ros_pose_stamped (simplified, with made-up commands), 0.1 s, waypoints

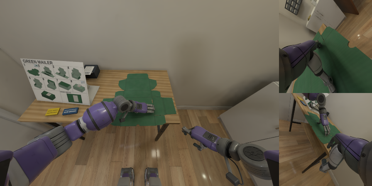R 218 -251 882, 11 9 -99, 78 61 14, 28, tips 16 17 107, 16 77 107, 6 44 74, -10 40 66. L 416 -13 798, 34 -1 -94, 0 100 -1, 96, tips 15 36 106, 21 -128 108, 4 -130 108, -13 -131 104. Base. Head 0 52. Camera 112 0 1398, 62 0 -79, 0 -100 0
right_pose: {position: {x: 0.2177, y: -0.2511, z: 0.8819}, orientation: {x: 0.440, y: 0.895, z: 0.063, w: 0.030}}
right_gripper: {position: 0.0285}
right_thumb: {thumb_x: 0.0164, thumb_y: 0.0168, thumb_z: 0.1070}
right_index: {index_x: 0.0161, index_y: 0.0770, index_z: 0.1072}
right_middle: {middle_x: 0.0062, middle_y: 0.0435, middle_z: 0.0739}
right_ring: {ring_x: -0.0097, ring_y: 0.0404, ring_z: 0.0656}
left_pose: {position: {x: 0.4161, y: -0.0131, z: 0.7984}, orientation: {x: -0.001, y: 0.985, z: -0.007, w: 0.174}}
left_gripper: {position: 0.0960}
left_thumb: {thumb_x: 0.0153, thumb_y: 0.0363, thumb_z: 0.1056}
left_index: {index_x: 0.0209, index_y: -0.1285, index_z: 0.1078}
left_middle: {middle_x: 0.0039, middle_y: -0.1304, middle_z: 0.1083}
left_ring: {ring_x: -0.0126, ring_y: -0.1311, ring_z: 0.1043}
base: {forward: 0.0000, left: 0.0000, turn_left: 0.000}
head: {pan: -0.001, tilt: 0.908}

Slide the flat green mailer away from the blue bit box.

right_pose: {position: {x: 0.2175, y: -0.2521, z: 0.8816}, orientation: {x: 0.443, y: 0.893, z: 0.065, w: 0.033}}
right_gripper: {position: 0.0276}
right_thumb: {thumb_x: 0.0165, thumb_y: 0.0168, thumb_z: 0.1069}
right_index: {index_x: 0.0160, index_y: 0.0771, index_z: 0.1072}
right_middle: {middle_x: 0.0066, middle_y: 0.0435, middle_z: 0.0740}
right_ring: {ring_x: -0.0097, ring_y: 0.0403, ring_z: 0.0662}
left_pose: {position: {x: 0.3988, y: -0.0443, z: 0.7963}, orientation: {x: 0.004, y: 0.985, z: -0.002, w: 0.173}}
left_thumb: {thumb_x: 0.0157, thumb_y: 0.0354, thumb_z: 0.1064}
left_index: {index_x: 0.0249, index_y: -0.1295, index_z: 0.1078}
left_middle: {middle_x: 0.0040, middle_y: -0.1306, middle_z: 0.1083}
left_ring: {ring_x: -0.0125, ring_y: -0.1311, ring_z: 0.1042}
base: {forward: 0.0000, left: 0.0001, turn_left: 0.000}
head: {pan: 0.000, tilt: 0.907}
